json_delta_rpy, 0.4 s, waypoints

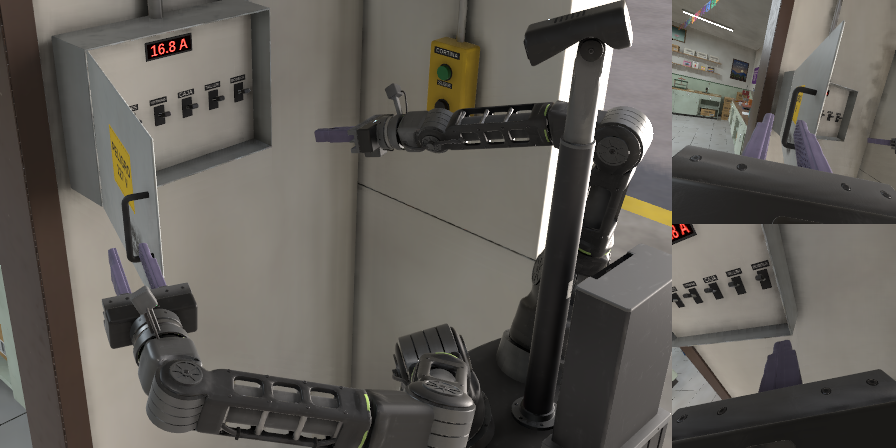R 560 -32 1261, 93 26 -25, 26 -97 -3, 0. L 279 607 1344, 91 -37 18, -37 -93 0, 30. Camera -681 1180 1974, 62 -63 -47, -70 -71 2

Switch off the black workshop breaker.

{"right": {"position": {"x": 28.1, "y": 70.8, "z": 60.0}, "rotation": {"roll": -1.9, "pitch": 3.9, "yaw": -4.5}, "grip": 0.01}, "left": {"position": {"x": -46.7, "y": 26.7, "z": 8.0}, "rotation": {"roll": -0.3, "pitch": -0.5, "yaw": 8.4}, "grip": 0.50}}
